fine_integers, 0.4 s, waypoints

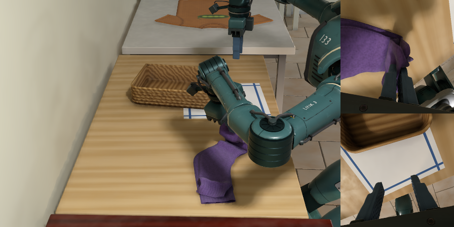R 382 -176 161, 0 0 -100, 0 -100 0, 46. L 335 166 74, -21 -38 -90, -43 -79 44, 5. Base. Camera 138 1476 758, 25 -86 -44, -96 -27 -2
38241,-17558,16106,-31410,16,51,4605,33456,16631,7356,26166,-6668,-1546,498,0,0,0

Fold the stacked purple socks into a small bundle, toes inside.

38142,-17565,16143,-31420,127,30,4605,34021,18343,6856,25458,-5985,-1618,0,21,5,-4
